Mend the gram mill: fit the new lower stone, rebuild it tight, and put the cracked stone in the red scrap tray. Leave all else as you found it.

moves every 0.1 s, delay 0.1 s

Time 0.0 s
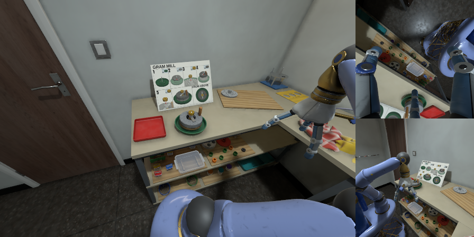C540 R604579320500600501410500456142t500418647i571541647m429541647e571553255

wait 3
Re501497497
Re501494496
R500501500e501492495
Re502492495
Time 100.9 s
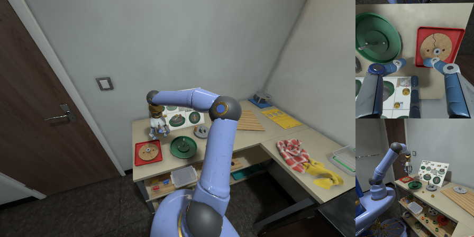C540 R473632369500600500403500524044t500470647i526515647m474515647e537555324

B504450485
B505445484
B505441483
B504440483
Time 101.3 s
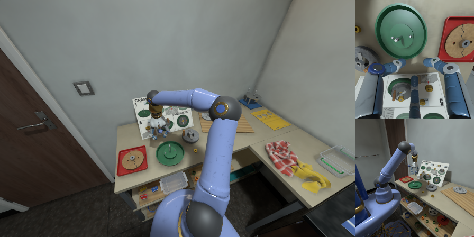C540 R473632369500600500403500524044t500470647i526515647m474515647e537555324

B504439483
B505440483
B505442483
B504445484
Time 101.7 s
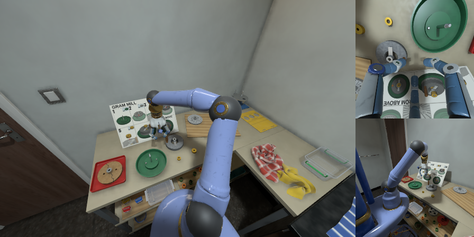C540 R473633369500600500403500524044t500470647i526515647m474515647e537555324

B504449485
B504454487
B503461489
B502468491
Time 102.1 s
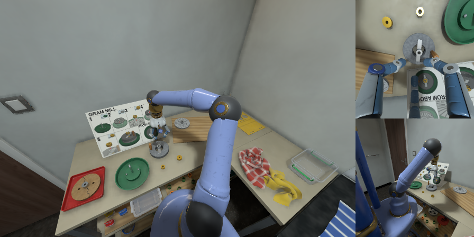C540 R473633369500600500403500524044t500470647i526515647m474515647e536555323

B502475493
B502484495
B501492498
hold
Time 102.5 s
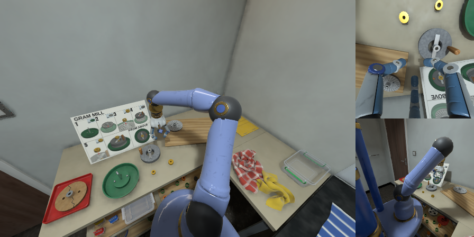C540 R473633369500600500403500524044t500470647i526515647m474515647e536555324

hold
hold
R503501506500499500500
R507502513500498500500
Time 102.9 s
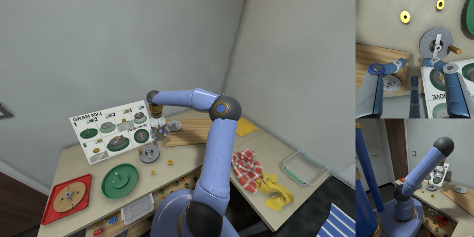C540 R473633369500600500403500524044t500470647i526515647m474515647e537555324

R510503520500497500500
R512504524500496500500
R514505528500495500500
R515505531501495500500
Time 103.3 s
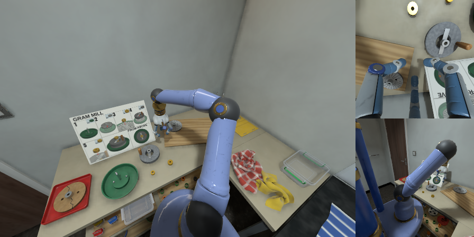C540 R477634377500600500402500519044t500470647i526515647m474515647e538559328

R516505532501495500500
R516506533501495500500
R516506533500495499500
R516505533501495499500
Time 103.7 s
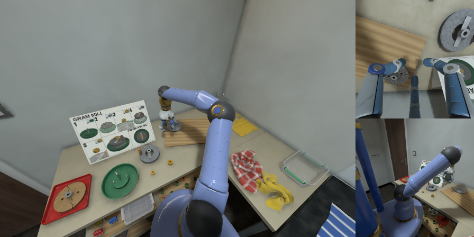C540 R483636389500600500401500513044t500470647i526515647m474515647e539567334

R515505533501495500500
R514506533501495500500
R512509535501495500500
R508510534501495500500
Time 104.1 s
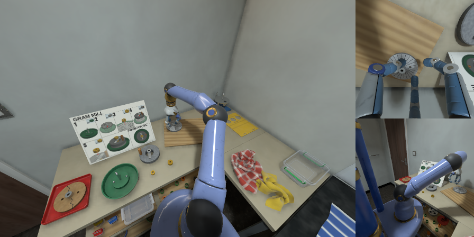C540 R491639406500600499400500504044t500470647i526515647m474515647e536576341

R505513534501494500500
R502516531501495499500
R500520525501496499500
R499522517502496499500
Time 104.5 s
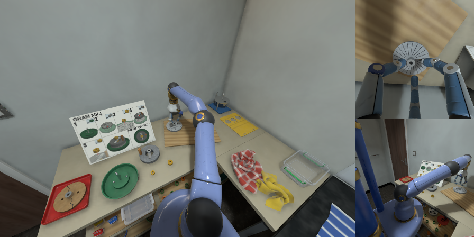C540 R494644420500600499400500496044t500470647i526515647m474515647e527588349

R500520509502496500500
R500516503501497500500
R499509501
hold
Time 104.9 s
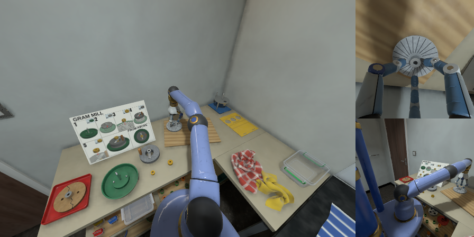C540 R494652425500600500400500491044t500470647i526515647m474515647e523595352

hold
hold
hold
hold
R500502499
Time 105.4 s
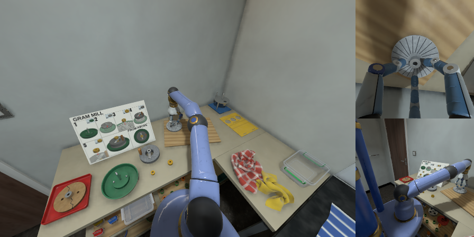C540 R494654425500600500400500490044t500470647i526515647m474515647e523595352

R500504499
R500507499
R500509499
R501510499
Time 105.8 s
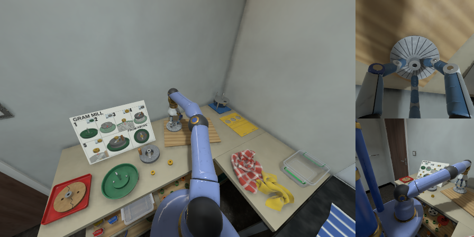C540 R494656424500600500400500490044t500470647i526515647m474515647e524595352

R501510499
R500508500
R500506500
hold
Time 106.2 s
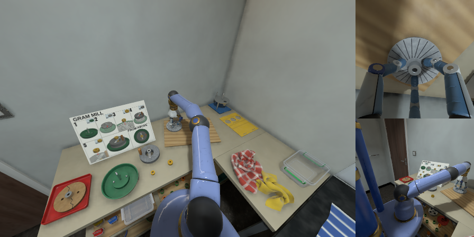C540 R494660424500600500400500490044t500470647i526515647m474515647e525597352

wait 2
Rt500503500i497499500m502499500
Rt500509500i492496500m507496500
Rt500513500i489494500m510494500
Rt500508500i490494500m510494500
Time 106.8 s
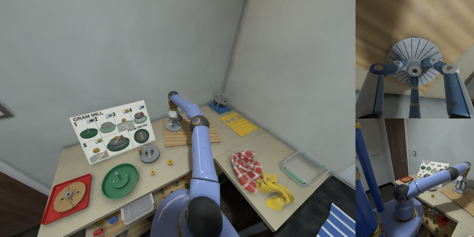C540 R494661424500600500400500490038t500474647i523514647m476513647e526597352

Rt500506500i495497500m505498500
Rt500505497i495497497m505497497
Rt500514493i485491491m515492491
Rt500521489i476486484m524486485
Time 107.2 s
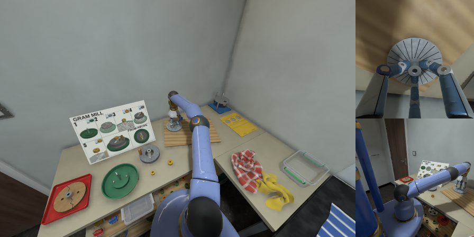C540 R494660424500600500400500490024t500481648i517510648m482510647e526597352

Rt500522488i474485482m526485483
hold
Ri475484483
Rt500516493i481488489m518489490
Rt500515493i482488489m517489490
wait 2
R500497500
R500494500
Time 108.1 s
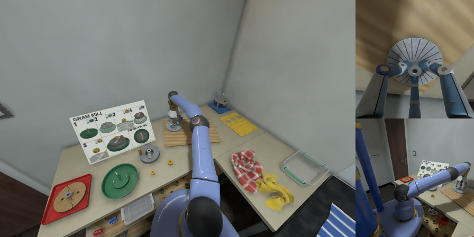C540 R494661424500600500400500490021t500482647i516510646m484509646e526597352

R500490500t500517492i481487488m519489489
R500487499t500519490i479486486m521488487
R500484497t500521489i476484484m524486485
R501484495t500522488i475484483m525486484
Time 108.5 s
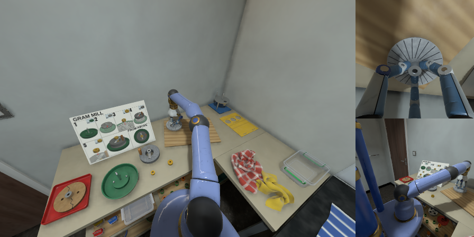C540 R494657424500600500400500490021t500482647i516510646m484509646e525596352

R501485493
R501487491m524486484
R502488491
R501490491
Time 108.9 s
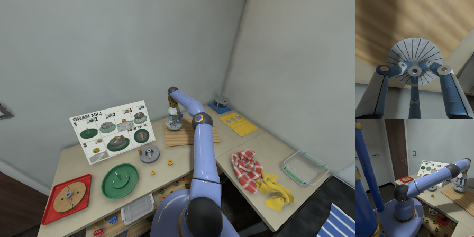C540 R494651421500600500400500490021t500482646i516510646m484509646e528591350

R501492493
R501494495
hold
R500497499
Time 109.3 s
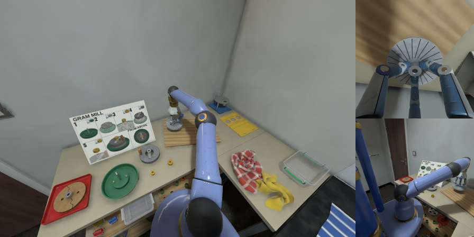C540 R495649418500600500400500490021t500482646i516510646m484509646e531588348

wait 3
Ri476483483
R500497496
R500493489e507488494
R499490482e512481489
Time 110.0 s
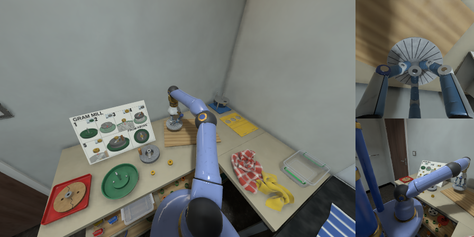C540 R495649418500600500400500490021t500482646i516510646m484509646e532587348

R498487475500501500500
R498485470
R499483466499501500500
R498483464499502500500
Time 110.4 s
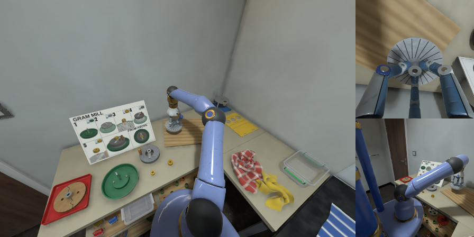C540 R494644408500600501400500491021t500482646i516510646m484509646e538578342

R498483463
R496483463499501501500
R493484463499501501500
R489486464499501500500
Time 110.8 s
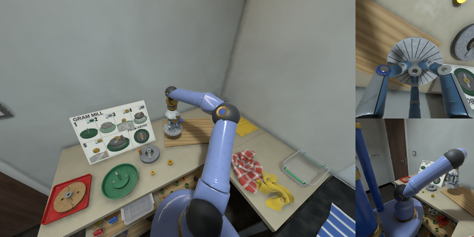C540 R493638392500600501400500493021t500482646i516510646m484509646e545567333

R486488465499501500500
R481490466499502500500
R478492468
R476494470499501500500
